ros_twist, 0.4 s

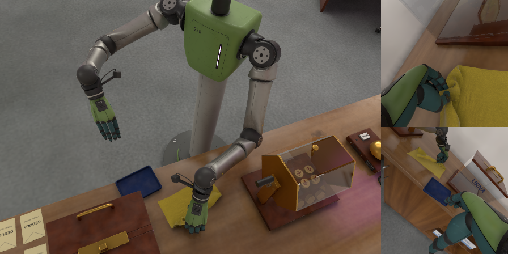R 569 -130 170, 1 0 -100, 39 92 0, 96, tips 15 -12 123, 21 106 124, 4 106 125, -13 107 122, -28 104 102. L 642 327 12, -2 1 -100, -93 -38 1, 1, tips 16 -43 119, 21 -57 123, 4 -61 123, -13 -61 122, -27 -63 110. Camera 928 447 1094, -49 -29 -82, -59 81 6

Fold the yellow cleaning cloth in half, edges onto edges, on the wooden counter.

right_twist: {linear: {x: 0.000, y: 0.000, z: 0.000}, angular: {x: 0.00, y: 0.00, z: 0.00}}
right_gripper: {position: 0.096}
right_thumb: {thumb_x: 0.000, thumb_y: 0.000, thumb_z: 0.000}
right_index: {index_x: 0.000, index_y: 0.000, index_z: 0.000}
right_middle: {middle_x: 0.000, middle_y: 0.000, middle_z: 0.000}
right_ring: {ring_x: 0.000, ring_y: 0.000, ring_z: 0.000}
right_little: {little_x: 0.000, little_y: 0.000, little_z: 0.000}
left_twist: {linear: {x: -0.002, y: -0.001, z: 0.001}, angular: {x: 0.00, y: 0.00, z: 0.00}}
left_gripper: {position: 0.003}
left_thumb: {thumb_x: -0.008, thumb_y: 0.049, thumb_z: 0.025}
left_index: {index_x: 0.002, index_y: -0.018, index_z: 0.011}
left_middle: {middle_x: 0.000, middle_y: -0.003, middle_z: 0.005}
left_ring: {ring_x: 0.000, ring_y: 0.014, ring_z: 0.000}
left_little: {little_x: 0.000, little_y: 0.013, little_z: 0.000}
